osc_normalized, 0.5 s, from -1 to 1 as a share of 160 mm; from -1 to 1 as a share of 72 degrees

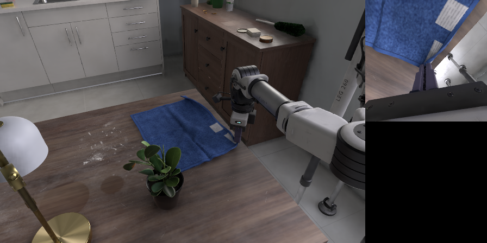R 538 -170 782, 0 -1 -100, -64 -77 1, 2. Camera 914 356 1321, -26 -76 -60, -94 35 -3

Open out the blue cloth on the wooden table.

[-0.007, 0.004, -0.008, -0.001, 0.000, -0.005, 0.27]
